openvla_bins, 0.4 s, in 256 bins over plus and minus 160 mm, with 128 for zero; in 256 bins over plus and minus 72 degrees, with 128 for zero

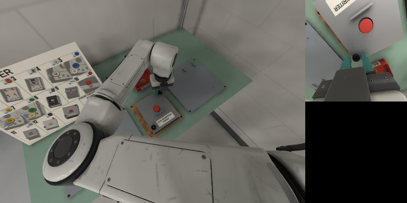R 38 -50 561, -1 43 90, -97 21 -11, 35. Base. Head -34 64. Camera 540, 0 -44 -90

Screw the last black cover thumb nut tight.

128 128 128 128 125 122 89 128 128 128 128 128
